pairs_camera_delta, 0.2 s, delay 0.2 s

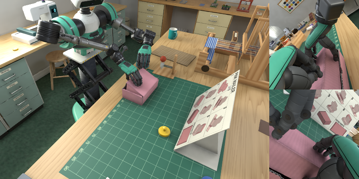R -7 -50 1063, 13 82 56, 84 21 -50, 69, tips 17 14 125, 21 97 126, 4 98 125, -12 95 121, -27 93 108. L 34 -146 1102, -13 94 31, 21 -28 94, 0, tips 15 -51 121, 24 -46 124, 4 -50 125, -12 -51 121, -28 -53 109. Base. Camera 1615, 3 -77 -64

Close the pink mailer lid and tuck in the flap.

R: position x=+0 y=+3 z=+2 rotation rx=+0.0 ry=+0.3 rz=-0.4 grip=-15 thumb thumb_x=+1 thumb_y=+6 thumb_z=+0 index index_x=+0 index_y=-5 index_z=+1 middle middle_x=+0 middle_y=+0 middle_z=+0 ring ring_x=+0 ring_y=+1 ring_z=+0 little little_x=+0 little_y=+0 little_z=+0 | L: position x=+0 y=+0 z=+0 thumb thumb_x=+4 thumb_y=-16 thumb_z=-8 index index_x=-4 index_y=+10 index_z=-5 middle middle_x=+1 middle_y=+8 middle_z=-4 ring ring_x=+0 ring_y=+0 ring_z=+0 little little_x=+0 little_y=+0 little_z=+0
